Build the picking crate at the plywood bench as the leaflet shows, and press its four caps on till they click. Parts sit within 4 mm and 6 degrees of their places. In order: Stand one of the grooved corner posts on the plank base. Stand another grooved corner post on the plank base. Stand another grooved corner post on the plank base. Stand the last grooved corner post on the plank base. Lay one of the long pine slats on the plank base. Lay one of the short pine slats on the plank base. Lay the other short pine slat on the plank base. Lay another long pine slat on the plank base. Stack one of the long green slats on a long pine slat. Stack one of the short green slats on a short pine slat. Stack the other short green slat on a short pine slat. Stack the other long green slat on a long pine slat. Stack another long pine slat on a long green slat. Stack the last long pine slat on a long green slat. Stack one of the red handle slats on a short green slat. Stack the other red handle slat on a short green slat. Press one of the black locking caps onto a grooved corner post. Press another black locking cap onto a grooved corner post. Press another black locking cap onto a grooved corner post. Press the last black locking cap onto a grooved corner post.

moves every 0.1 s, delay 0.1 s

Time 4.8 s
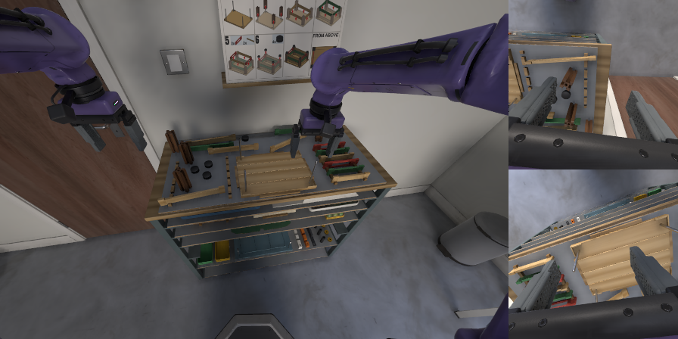C547 R538592345500600499400500498094e562515269 L414577336500600500400500499094e435509255

hold
B501500497
B503500490
B505500479
B508500467
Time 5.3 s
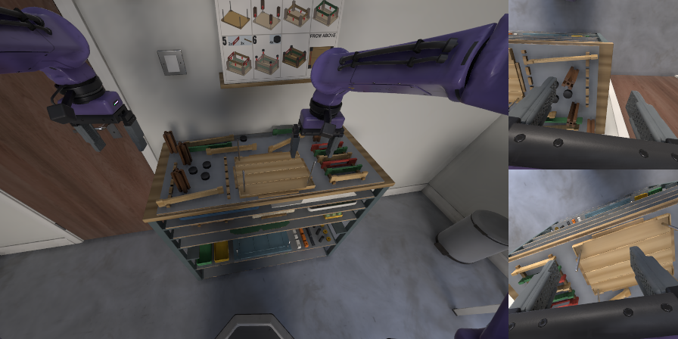C547 R538592345500600500400500498094e563515269 L414577336500600500400500499094e436509255

R502501501 L502500502 B511500457
R503501501 L503500502 B514499448
B516499440
R502500500 B517499434
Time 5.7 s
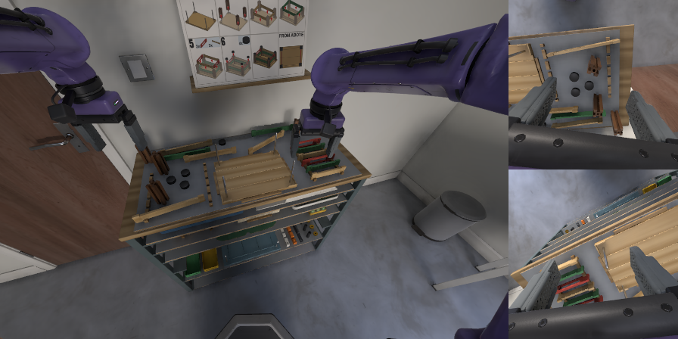C547 R538592345500600499400500498094e563515269 L414577336500600500400500499094e435509255

B518499429
B520499423
B521498420
B521498418
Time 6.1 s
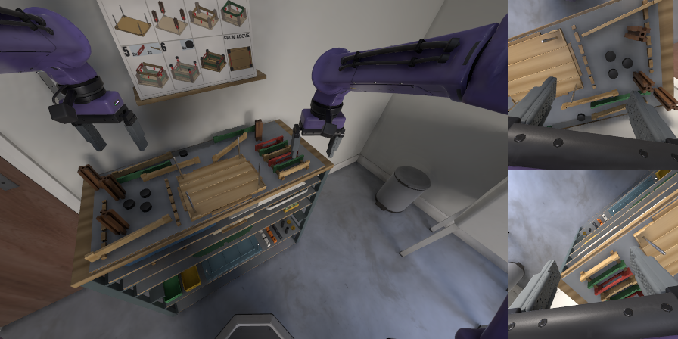C547 R538592345500600499400500498094e563515269 L414577336500600500400500499094e435509255

L502500501 B521498420
R501500499 B521498422
B520498425
L500499499 B518499429
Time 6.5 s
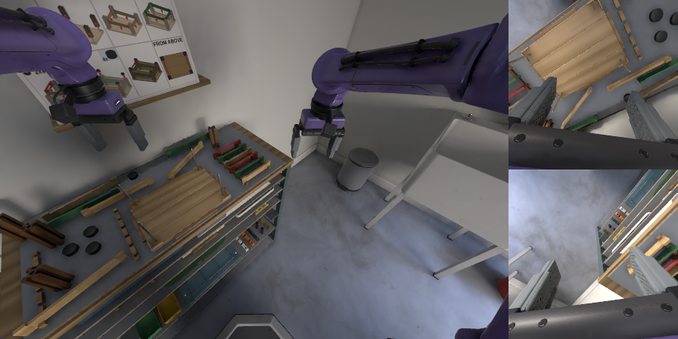C547 R538592345500600499400500498094e563515268 L415577336500600500400500499094e435509255

B517499435
R499499499 B516499441
B513499449
L499500499 B510499458
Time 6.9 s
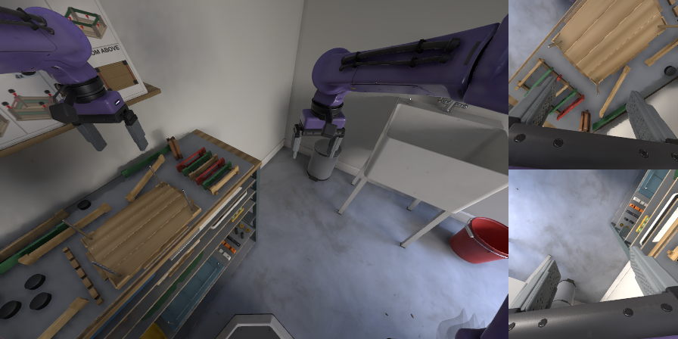C547 R538592345500600499400500498094e563515268 L415577336500600500400500499094e435509255

B508499468
B506499479
R498499499 L498500498 B503500490
R497500500 B501500501
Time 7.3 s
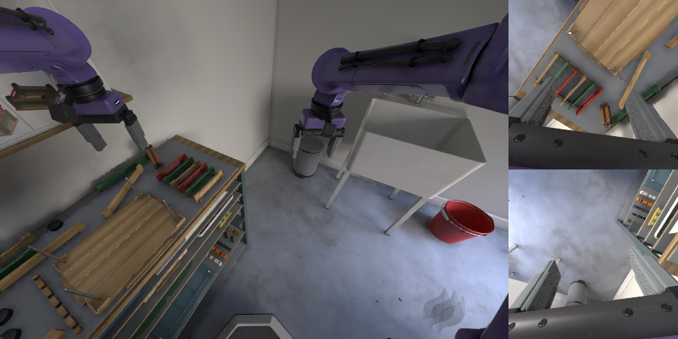C547 R538592345500600499400500498094e562515268 L414577336500600500400500499094e435509255

B502500510
B504500520
L499500500 B506500530
L498501501 B508500539
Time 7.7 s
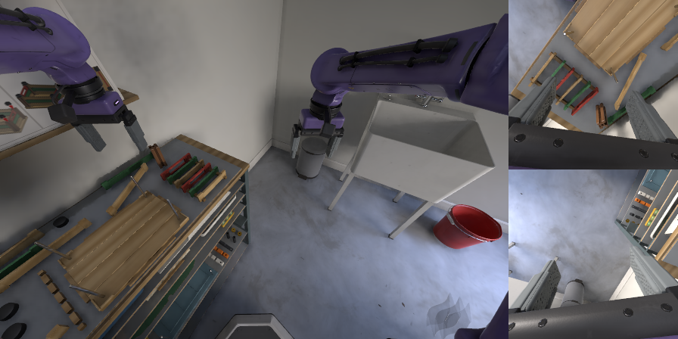C547 R538592345500600500400500498094e562515269 L414577336500600500400500499094e435509255

R499500501 L498500500 B510500548
B512500556
R498499500 L498500499 B514500563
B515500568
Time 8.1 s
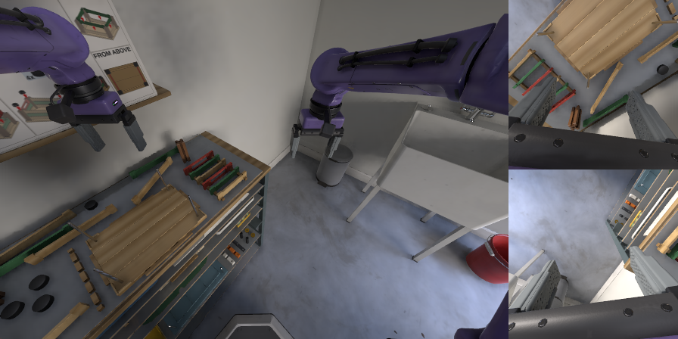C547 R537592345500600499400500498094e562515269 L414576335500600500400500499094e435509255

B516501574
B517501579
R499500500 L499500499 B517501582
B518501584
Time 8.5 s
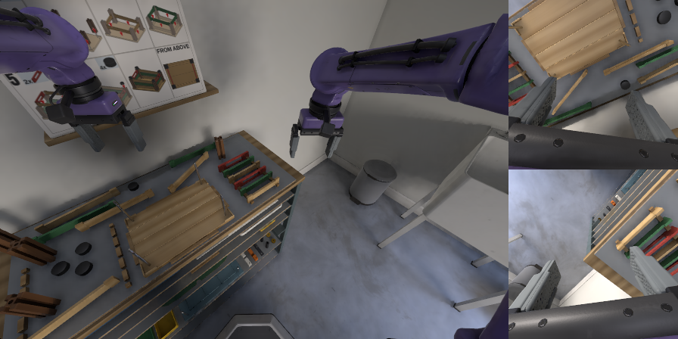C547 R537592345500600499400500498094e562515268 L414577335500600500400500499094e435509255

B518501586
B518501586
B518501584
B517501581
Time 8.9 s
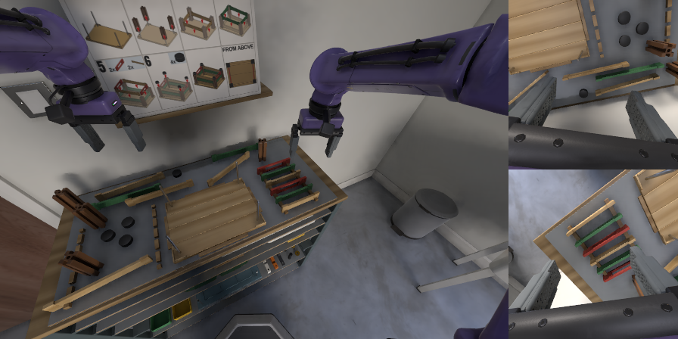C547 R537592345500600499400500498094e562515269 L414577335500600500400500499094e435509255

B516501578
B516501573
B515501567
B513501560
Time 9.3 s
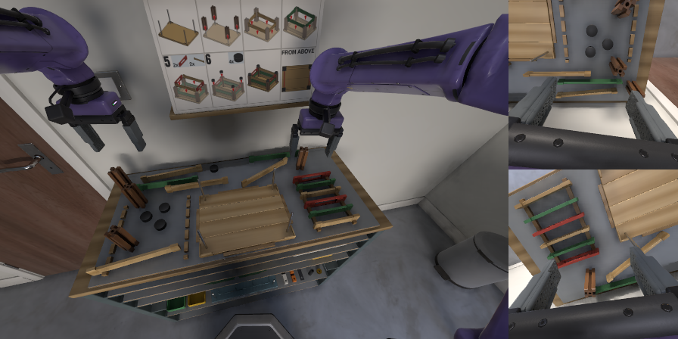C547 R537592345500600499400500498094e562515269 L414577335500600500400500499094e435509255

B511501552
B509501543
L501499499 B507500534
R502500499 L502499500 B506500524
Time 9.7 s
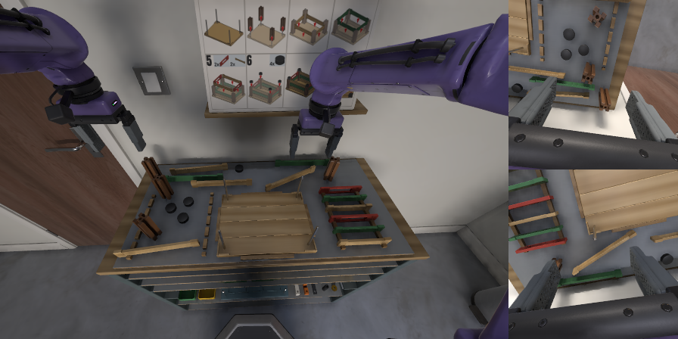C547 R537592345500600499400500498094e563515268 L414577335500600500400500499094e436509255

R502500499 B504500515
R503500500 L503500501
hold
hold
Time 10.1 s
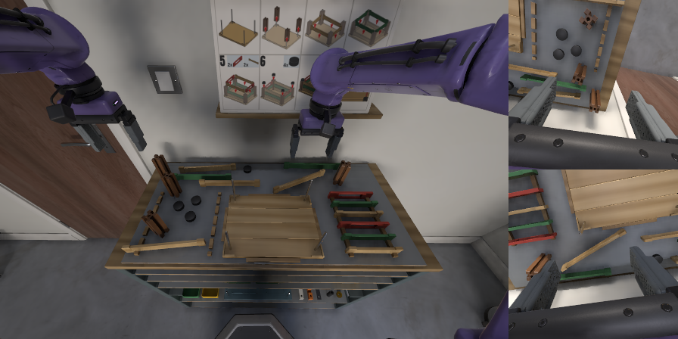C547 R538592345500600499400500498094e562515268 L414577335500600500400500499094e435509255

hold
hold
hold
R503501501501501500500
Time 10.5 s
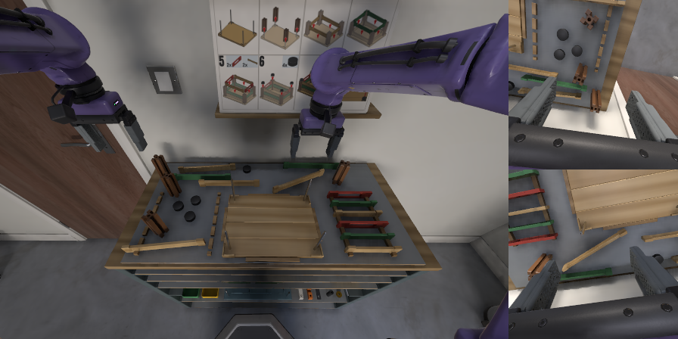C547 R538592345500600499400500498094e563515269 L414577336500600500400500499094e435509255

R507501501502501500496
R513502502504503500500
R518504503506504500495
R526506505509506500500
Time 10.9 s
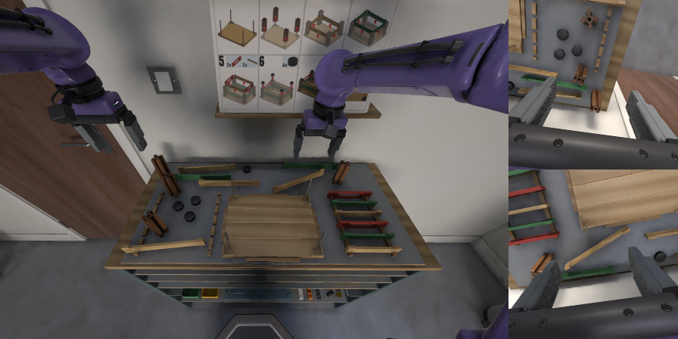C547 R541592346500600503400500501085e564514267 L414577336500600500400500499094e435509255

R533508507511508499494
R541511509513510499500
R546514511514511498493
R549518514515511498500
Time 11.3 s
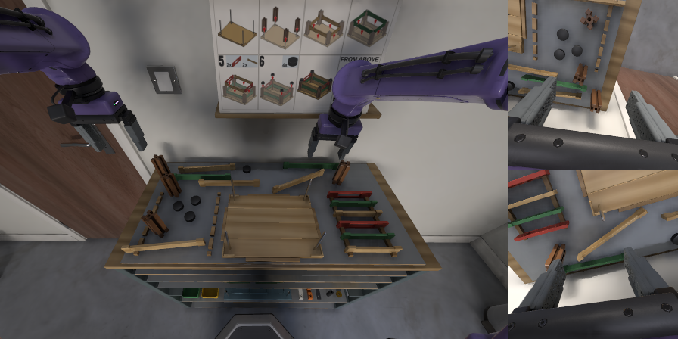C547 R554596349502599517401500512072e567512263 L414577336500600500400500499094e435509255

R550521516516512497493
R549526518515512497500
R546530519514511496496
R538532520511509497500
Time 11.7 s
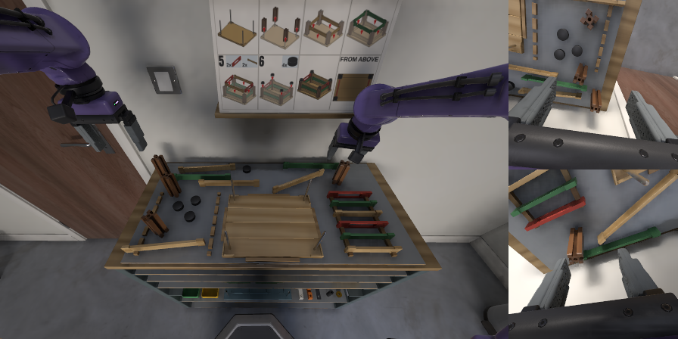C547 R570604355508594532403500525061e569513263 L414577336500600500400500499094e435509255

R530532520508507497500
R521529518505505498500
R515525515503504498497
R508520511502502499500
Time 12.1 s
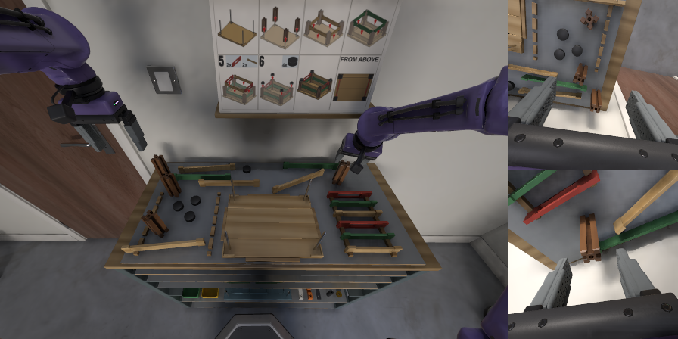C547 R578614361513592538405500532058e568517271 L414577335500600500400500499094e435509255

R505514507
R502508504
hold
R500501500
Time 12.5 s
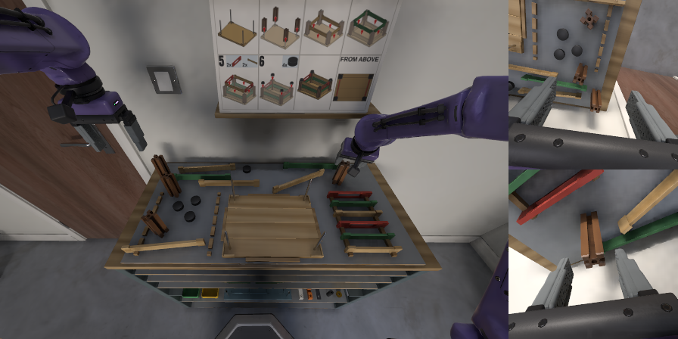C547 R580618363514591539405500532058e567519274 L414577336500600500400500499094e435509255

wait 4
R499500500
hold
hold
R500502501
R501505502
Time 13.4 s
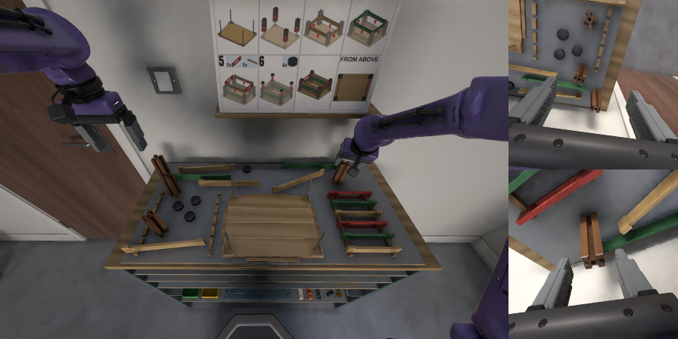C547 R579618363514591539405500532058e567519274 L414577336500600500400500499094e435509255

R502511505
R503516507
R504522510501501500500
R505525512
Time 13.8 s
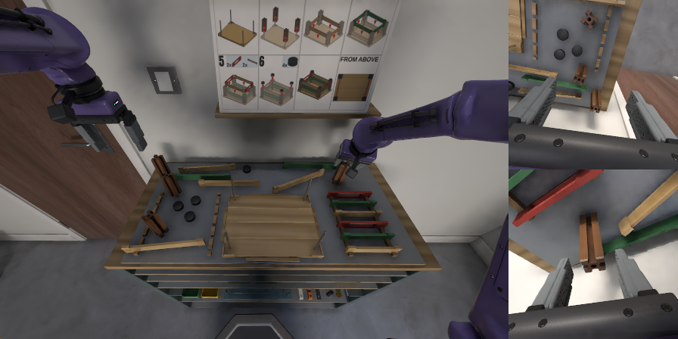C547 R580622365514591539405500532058e567522278 L414577336500600500400500499094e435509255

R504526511
R503522509
R503517507
R502511505
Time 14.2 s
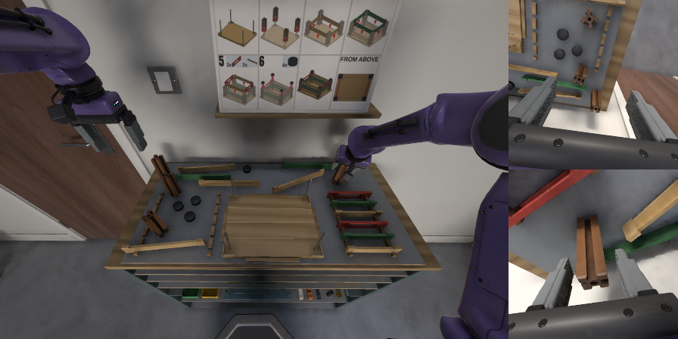C547 R581630368514591539406500533058e567527283 L414577335500600500400500499094e435509255

hold
hold
R500500500
R500500500500500500460
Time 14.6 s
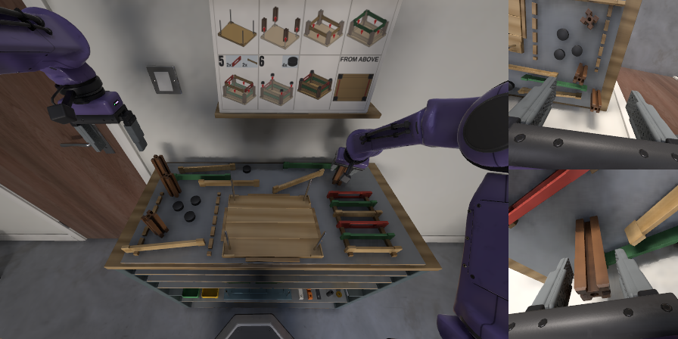C547 R582632369514591540406500533058e567528284 L414577336500600500400500499094e435509255

R500500500500500500460
R500500500500500500460
R500500500500500500490
R500500500500500500490
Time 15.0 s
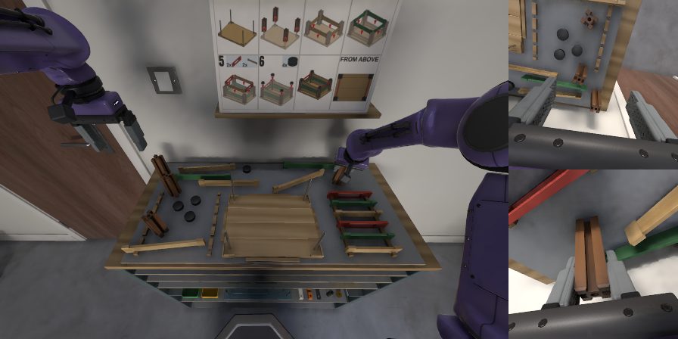C547 R582632369514591540406500533035e567528284 L414577336500600500400500499094e435509255

R500500500500500500490
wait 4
R500497500
R500493500
R500486499
R499479497500499500500
R496472494e507486483
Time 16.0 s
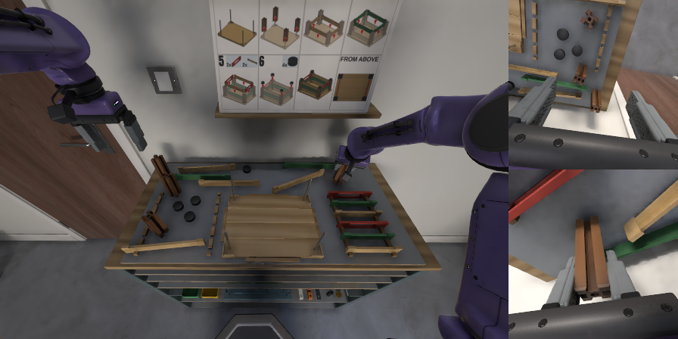C547 R582629369514591540406500533035e568526282 L414577335500600500400500499094e435509255

R494466490500498500500e507482478
R491461484500496500500e505478472
R488457479500495500500
R484455473499493500500
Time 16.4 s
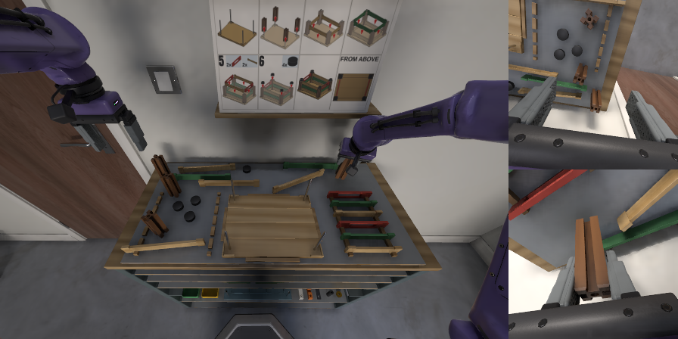C547 R578615363512591541404500528035e569519273 L414577336500600500400500499094e435509255

R480454469499493500500
R474457468499492500500
R469461470499491500500
R468471476499491500500
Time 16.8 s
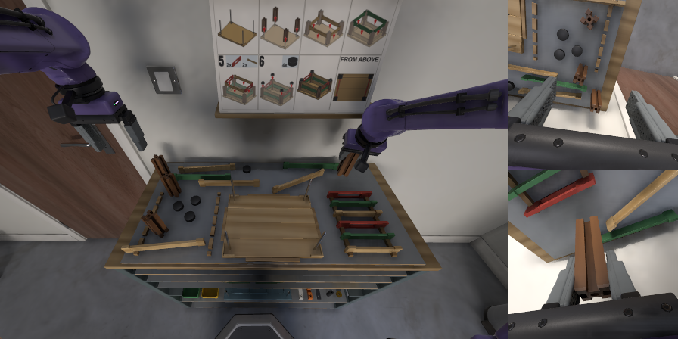C547 R570600353508591541402500519035e569511259 L414577336500600500400500499094e435509255

R468480481499492501500e506493477
R469487484499493501500e536503486
R465490487500493500500e542507493
R460492490501492500500e528506497
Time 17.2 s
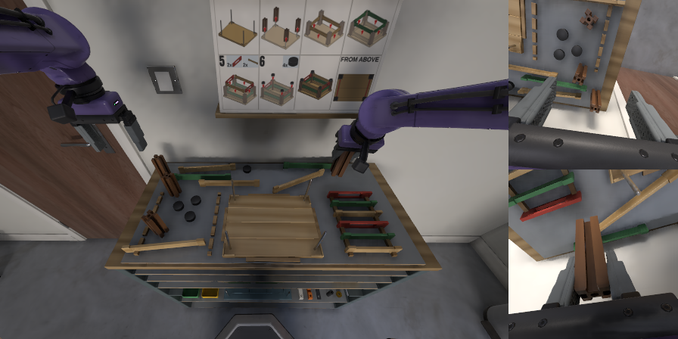C547 R561596348505591541401500512035e577510252 L414577336500600500400500499094e435509255

R457495492501492500500
R457499492500493501500
R464502493500494500500
R473506495500495501500
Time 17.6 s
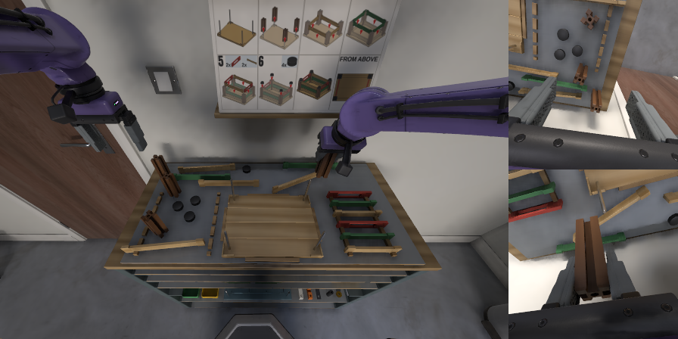C547 R547595346502591542400500503035e576510253 L414577336500600500400500499094e435509255

R484508497
R492508498
hold
R499503499
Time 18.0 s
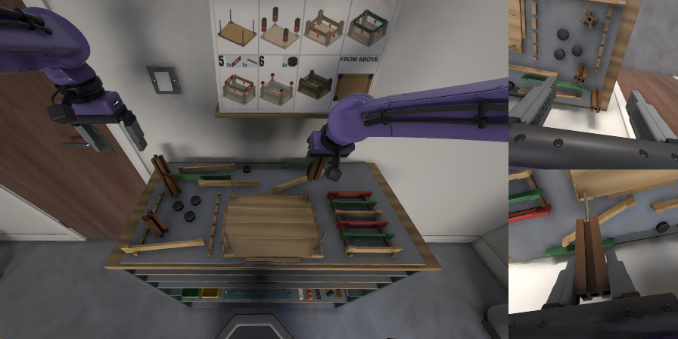C547 R542598345500591542400499501035e574510254 L414577336500600500400500499094e435509255

hold
hold
hold
hold
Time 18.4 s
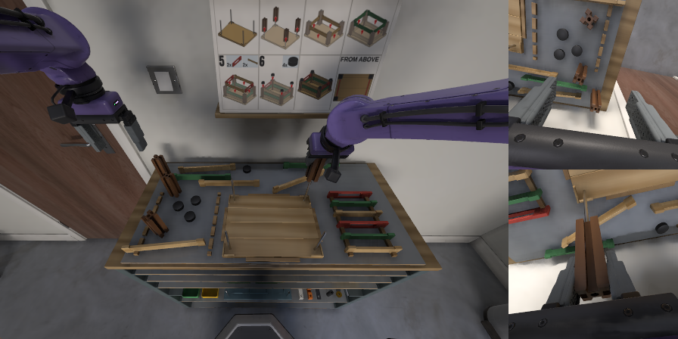C547 R542598345500591542400499501035e574510254 L414577336500600500400500499094e435509255

hold
R500500500
R500501500500500499500
R501502500
R501503501
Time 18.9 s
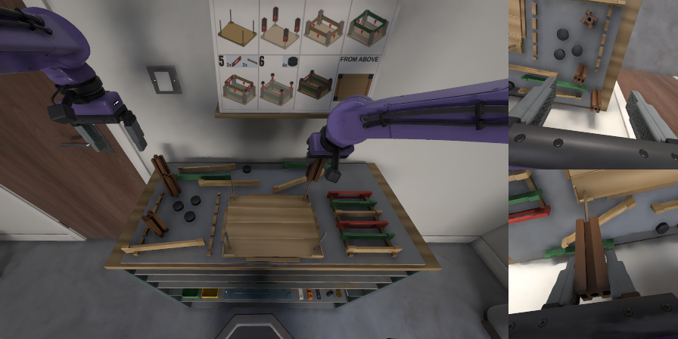C547 R543598345500591542400500501035e573510254 L414577336500600500400500499094e435509255

hold
hold
hold
hold
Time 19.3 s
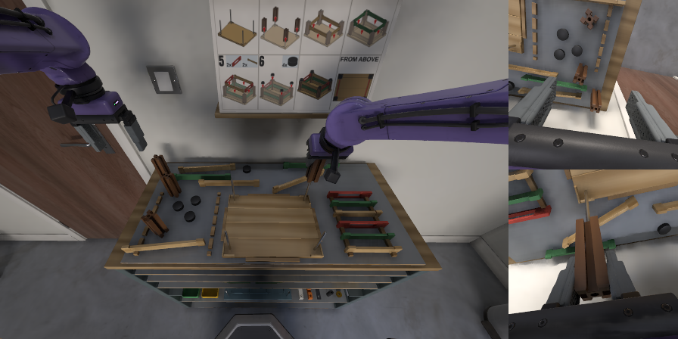C547 R543599345500591542400500501035e573510255 L414577336500600500400500499094e435509255

R501501499
R501502499
R502504499
R501504499
R501505500
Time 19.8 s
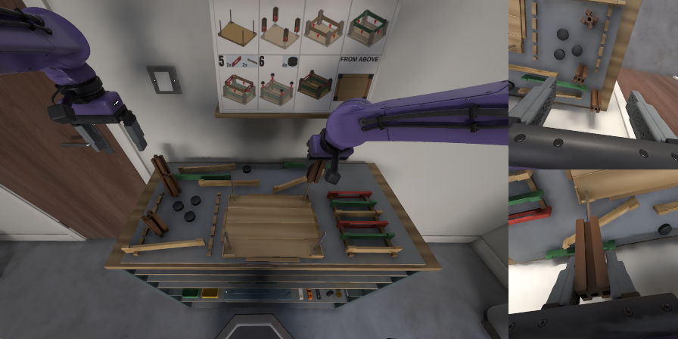C547 R543600345500591542400500501035e573510255 L414577336500600500400500499094e435509255

R501505500
R501505500
R501505500
hold
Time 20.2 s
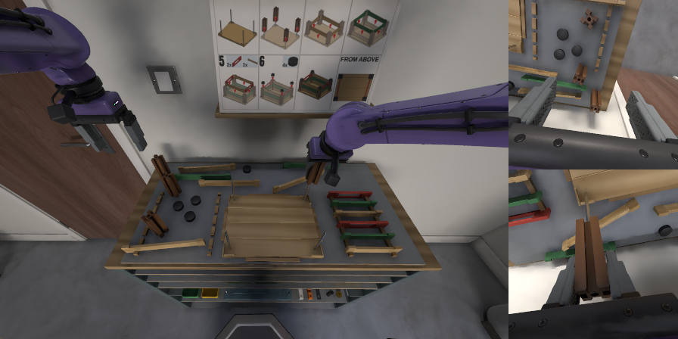C547 R543602345500591542400499501035e573510255 L414577336500600500400500499094e435509255

hold
hold
R501503500
R501505500
R501510499
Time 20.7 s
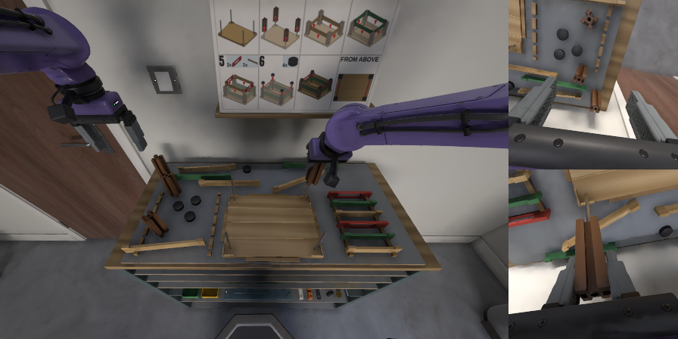C547 R543603345500591542400500501035e573510256 L414577336500600500400500499094e435509255

R501514499
R500520499
R500525500e491504513
R500528500
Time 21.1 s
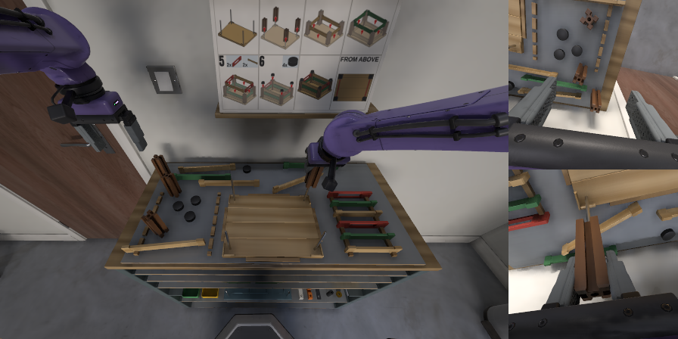C547 R543608345500591542400500501035e570511259 L414577336500600500400500499094e435509255

R500530500
R500530500
R500530500
R500527500500499499500
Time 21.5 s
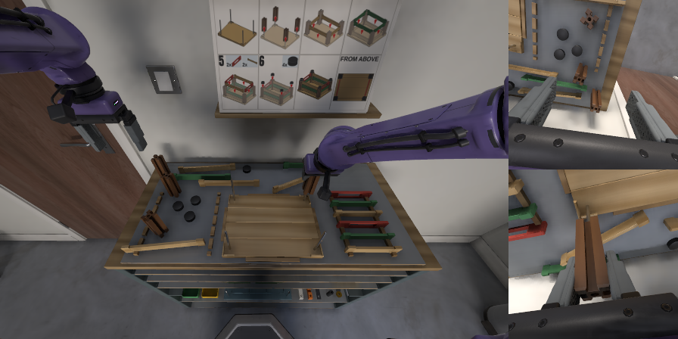C547 R543618345500591542400500501035e565513264 L414577336500600500400500499094e435509255

R500524499
R500519499
R500515499
R500511499
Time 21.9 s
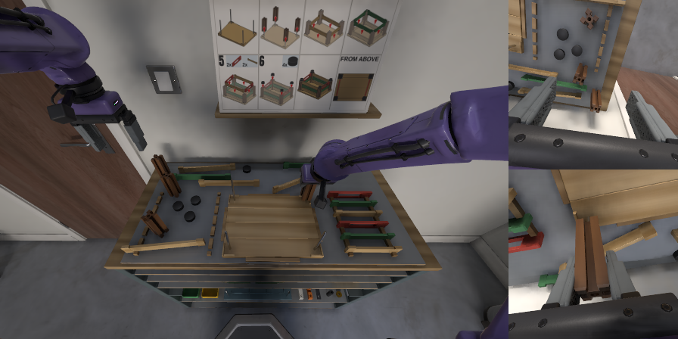C547 R543626345500591542400501500035e561515268 L414577336500600500400500499094e435509255

R500508500
R500506500
R501505500
R501504500
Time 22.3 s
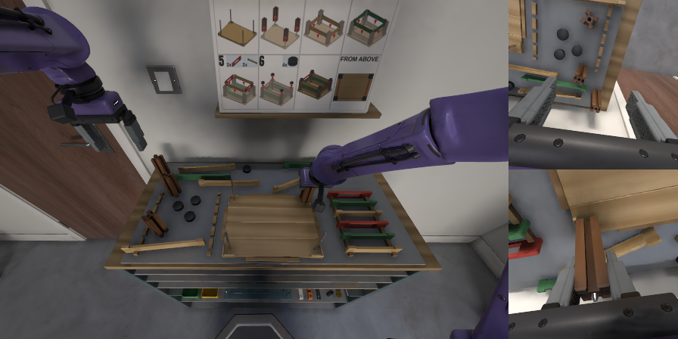C547 R543629345501591542400501500035e559515269 L414577336500600500400500499094e435509255

hold
hold
hold
R501500500500500500520
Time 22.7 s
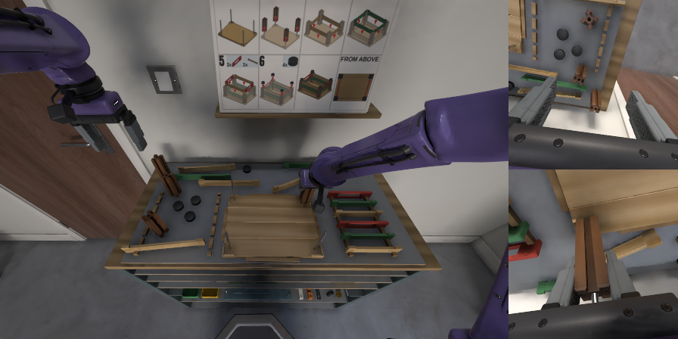C547 R543629345500591542400500500035e559516270 L414577336500600500400500499094e435509255

hold
hold
hold
R499499500
R499497499
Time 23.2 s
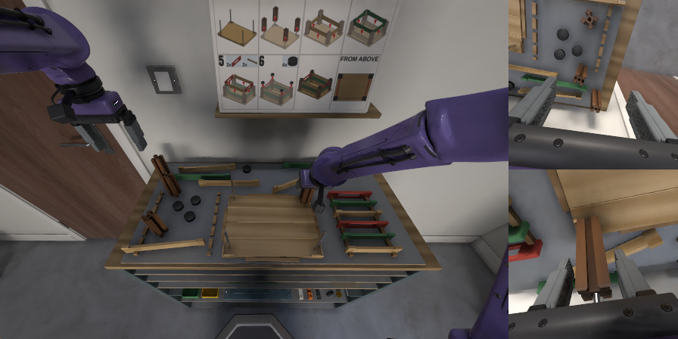C547 R543629345500591542400500500055e559516270 L414577336500600500400500499094e435509255

R500493497
R500486492
R500478488
R499468484
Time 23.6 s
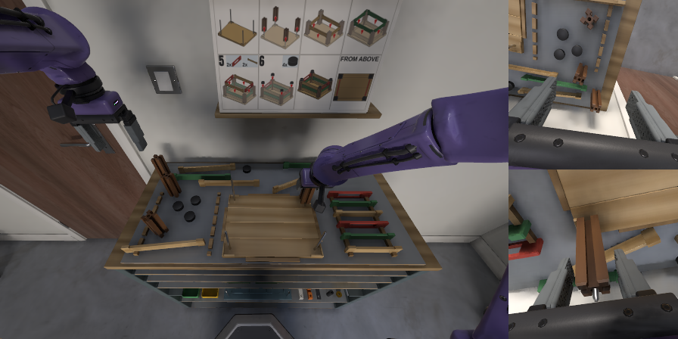C547 R543626343500591542400501500055e560513266 L414577335500600500400500499094e435509255

R499462481e524486466
R501460481e528488465
R502464483499498500500e531492469
R505472486498495500500e541500479
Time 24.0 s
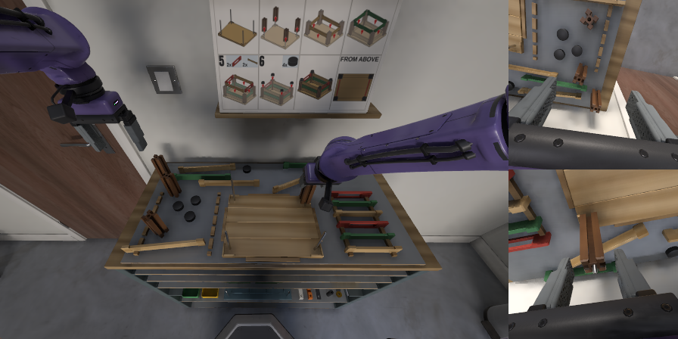C547 R543613337500591542400500499055e569509255 L414577336500600500400500499094e435509255

R508481490497492500503e551509488
R512489494497489500500e554515496
R515496497496487500494e550519499
R518498498495484499500
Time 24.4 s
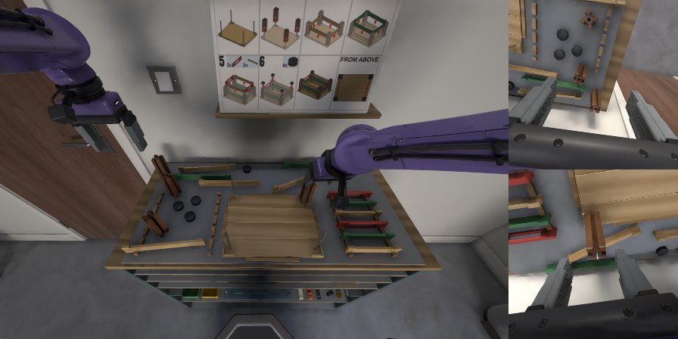C547 R546608334495592539401500488053e585513252 L414577336500600500400500499094e435509255

R520500497494481499496
R522499496494479498500
R524500496494478498500
R525500496494478498500
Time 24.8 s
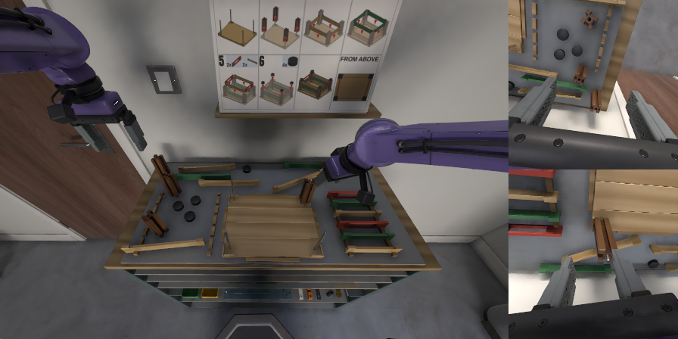C547 R554607333489595531406500465049e600521251 L414577336500600500400500499094e435509255

R525500496494479497496
R524500495494479497500
R524500495495479496500e523522498
R523501494495479496500
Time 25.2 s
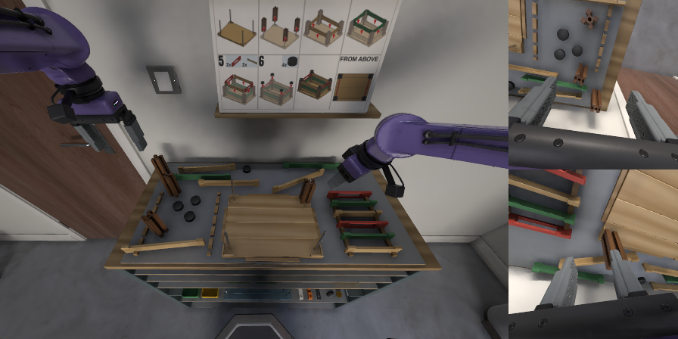C547 R561607332485596522416500446045e609529250 L414577336500600500400500499094e435509255

R523502494495479496496
R522503495495479496500
R521504496496479496497
R520505497496479495500
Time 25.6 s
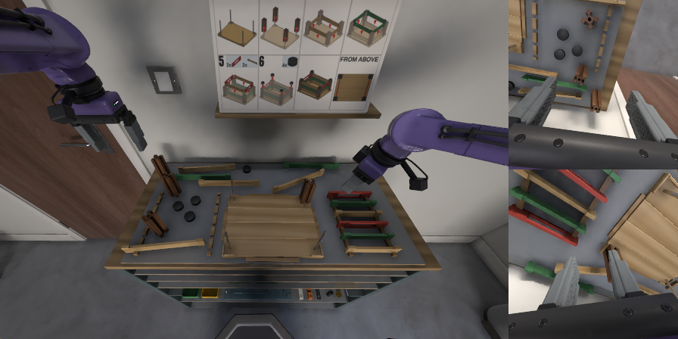C547 R569608330485598513432500427038e614535250 L414577336500600500400500499094e435509255

R519506497496479495500
R519508497497480495500
R518509497497480495495
R517510497498480494500e506511504
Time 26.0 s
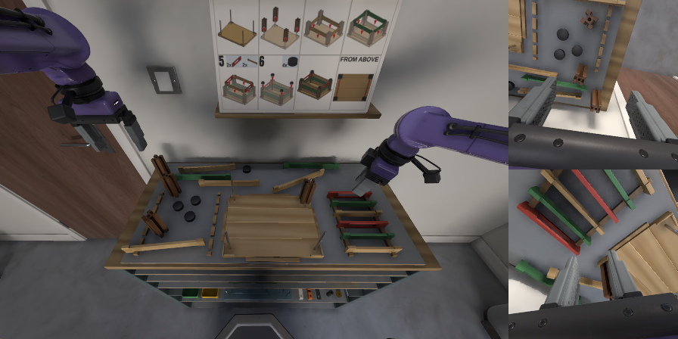C547 R575610329488599506452500412033e616538251 L414577336500600500400500499094e435509255

R516511497498480494497
R515512497498480494500
R515513497498481495500
R514513498499482495500
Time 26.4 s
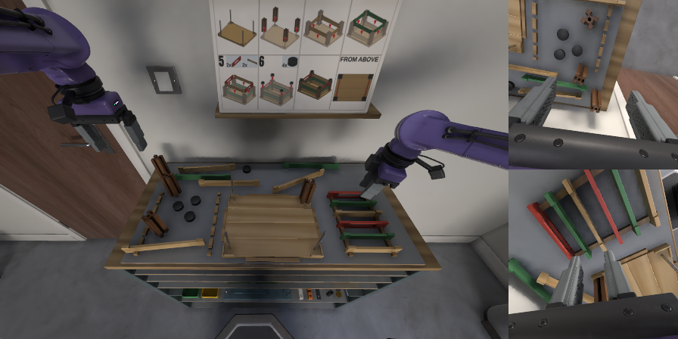C547 R581614328494600502473500404030e618542253 L414577336500600500400500499094e435509255

R512513498499483495496
R510512498500485496500
R507510498500488497500
R505508499500491498500
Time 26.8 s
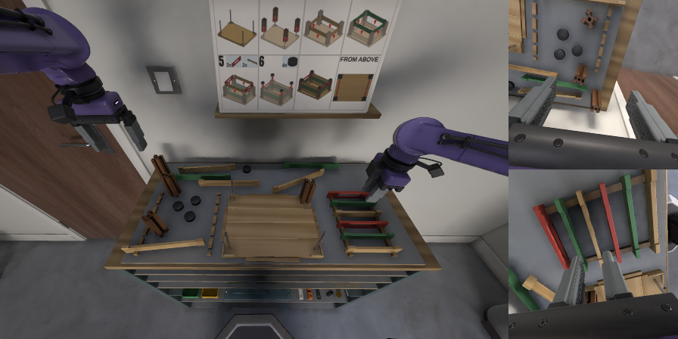C547 R585618328499600500493500400026e619544253 L414577336500600500400500499094e435509255

R503505499500494498500
R502503500
hold
hold
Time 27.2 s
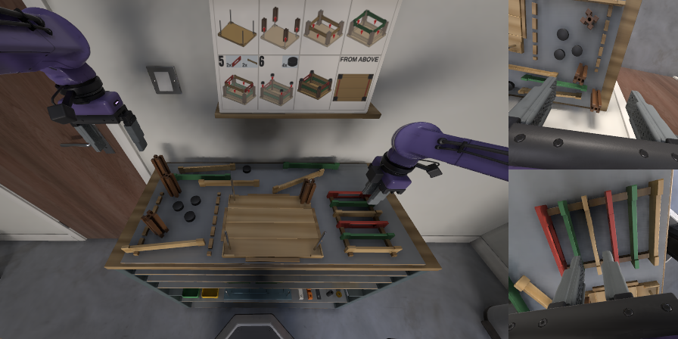C547 R586620328500600500499500400026e620545254 L414577336500600500400500499094e435509255

hold
L501502498500501500500
L501505495500503500495
L503509490500506500500
L505513485500509500493
